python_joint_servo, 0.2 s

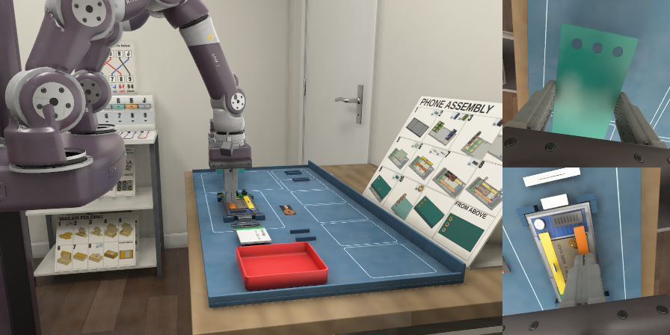R joints -28 26 29 98 0 27 -61, 392 -14 42, 0 0 -100, -100 1 0, 0. L joints 6 16 33 100 0 31 -97, 415 227 77, 0 0 -100, 100 -1 0, 75. Torso joints 660. Base. Camera 274 -927 324, 18 96 -22, 98 -18 -1
right.servo_j([-0.487, 0.447, 0.501, 1.717, -0.005, 0.472, -1.065])
right.gripper.move(0.000)
left.servo_j([0.104, 0.275, 0.579, 1.740, -0.005, 0.548, -1.685])
left.gripper.move(0.075)
torso.move(0.660)
base.move(0.000, 0.000, 0.000)

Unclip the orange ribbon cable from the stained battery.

right.servo_j([-0.487, 0.445, 0.497, 1.715, -0.005, 0.480, -1.064])
left.gripper.move(0.065)
